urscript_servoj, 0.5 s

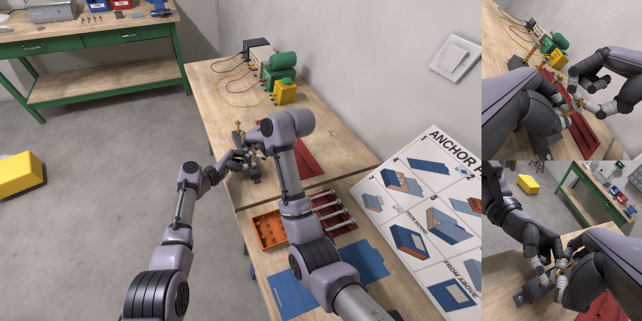R joints 45 -3 81 17 -94 -26, 664 -192 900, 0 0 -100, 83 56 0, 1, tips 14 34 108, 22 56 108, 5 44 71, -11 40 62, -27 38 57. L joints 52 -19 33 72 -51 -4, 661 -185 871, -24 -96 -16, -97 25 0, 5, tips 15 -37 124, 21 -57 125, 5 -57 126, -12 -43 56, -28 -40 51. Torso joints 350. Base. Head -16 52. Camera 233 -21 1457, 60 -17 -78, -27 -96 0
servoj([0.7904, -0.0453, 1.4185, 0.3028, -1.6407, -0.4584]) # right
rq_move(253) # right
set_thumb([0.014, 0.034, 0.108]) # right
set_index([0.022, 0.056, 0.108]) # right
set_middle([0.005, 0.044, 0.071]) # right
set_ring([-0.011, 0.040, 0.062]) # right
set_little([-0.027, 0.038, 0.057]) # right
servoj([0.9095, -0.3309, 0.5787, 1.2493, -0.8924, -0.0629]) # left
rq_move(243) # left
set_thumb([0.015, -0.037, 0.124]) # left
set_index([0.021, -0.057, 0.125]) # left
set_middle([0.005, -0.057, 0.126]) # left
set_ring([-0.012, -0.043, 0.056]) # left
set_little([-0.028, -0.040, 0.051]) # left
set_torso([0.350])
set_base([0.000, 0.000, 0.0000])
set_head([-0.2729, 0.9015])

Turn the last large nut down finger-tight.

servoj([0.7299, -0.2740, 1.3837, -0.5020, -1.5239, 0.3766]) # right
rq_move(255) # right
set_thumb([0.016, 0.042, 0.105]) # right
set_index([0.021, 0.049, 0.105]) # right
set_middle([0.005, 0.044, 0.065]) # right
set_ring([-0.011, 0.041, 0.057]) # right
set_little([-0.027, 0.038, 0.053]) # right
servoj([0.9098, -0.3309, 0.5775, 1.2499, -0.8914, -0.0628]) # left
rq_move(255) # left
set_thumb([0.017, -0.056, 0.117]) # left
set_index([0.020, -0.048, 0.122]) # left
set_middle([0.005, -0.046, 0.121]) # left
set_little([-0.027, -0.040, 0.051]) # left
set_base([0.000, 0.000, 0.0001])
